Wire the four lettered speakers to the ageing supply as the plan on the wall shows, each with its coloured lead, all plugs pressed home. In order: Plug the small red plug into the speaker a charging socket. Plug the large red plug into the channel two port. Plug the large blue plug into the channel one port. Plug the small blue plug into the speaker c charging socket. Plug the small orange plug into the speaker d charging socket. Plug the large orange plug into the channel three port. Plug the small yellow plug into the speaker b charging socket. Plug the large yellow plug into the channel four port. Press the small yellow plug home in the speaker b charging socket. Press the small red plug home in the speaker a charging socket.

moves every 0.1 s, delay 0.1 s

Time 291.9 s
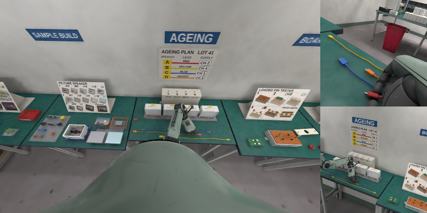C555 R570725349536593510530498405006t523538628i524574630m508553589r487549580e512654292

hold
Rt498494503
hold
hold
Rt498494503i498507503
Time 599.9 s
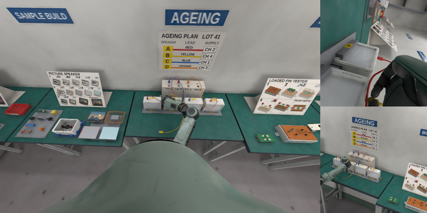C555 R514667388493539592400491496000t521541629i524566632m509553576r486551568e509663267

R500502500500496498500t502508496i502492495
R500502500500500499500t502509496i502491495
R499502500500506501500t502510495i502490494
R499502501500510503500t502511495i502489493m500500499
R499502501500510504500t503512495i502488493
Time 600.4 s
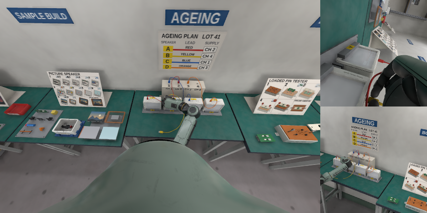C555 R514667388491539592400494493000t521541629i525566632m508554576r486552567e509663268

R500502501500509504500t503513494
R500503501500503502500
R500503500500496500500
R501503500500493498500
R501503500500492498500
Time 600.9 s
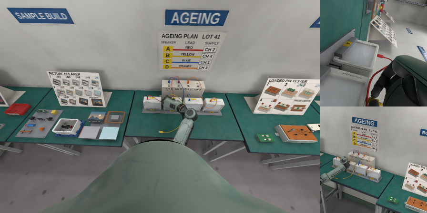C555 R515667389497538592401489501000t520541629i524566632m509554575r486552567e507664264

R500503500499496499500
R500502501499501500500
hold
hold
hold
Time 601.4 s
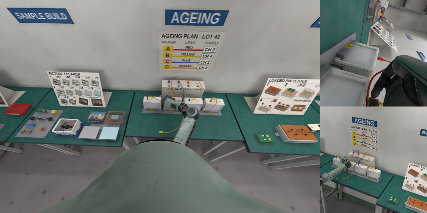C555 R515667388493539592400491496000t520541629i524566632m509554575r486552567e509663267

R500501500500502500500t503514493i503486491
R499500500500504500500t503515493i503485491
R499500501500506500500
R498501501500507500500
R498502500500507500500
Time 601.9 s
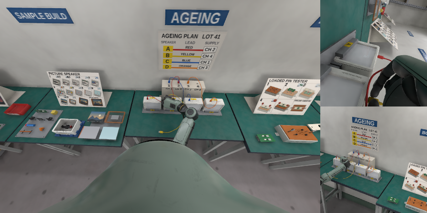C555 R515666388498539592400491502000t521542629i526566633m509554575r486552567e507664264

R498502500500506500500
R500502500500500500500
R501502500500492500500
R503502501500489500500
R503502501500491500500
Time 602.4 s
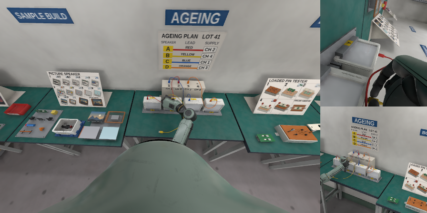C555 R515667388500538592400492503000t521542629i526566633m509554575r486552567e506664263

R501502501499499500500
R500503501499506500500
R499503501500510500500
R499504501500510500500
R500505501500503500500
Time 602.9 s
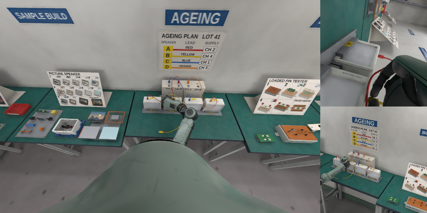C555 R515667389501539592400492504000t521542629i526566633m509554575r486552567e506664263

R501505501500495500500
R502505501499492500500
R502505501499492501500
R501505501500498500500
R500505501500504500500
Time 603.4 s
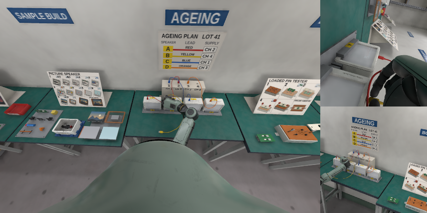C555 R515667388495539592400491498000t520542629i526566633m509554575r486552567e508663266

hold
hold
R501504502
hold
hold
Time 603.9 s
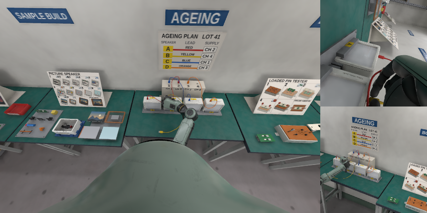C555 R515667388498538592400491501000t519543629i526567633m509554575r486552567e507664264

R501503501498499502500
R501502501496498504500
R501502501496497505500
R501502500497497504500
R501503500497497503500
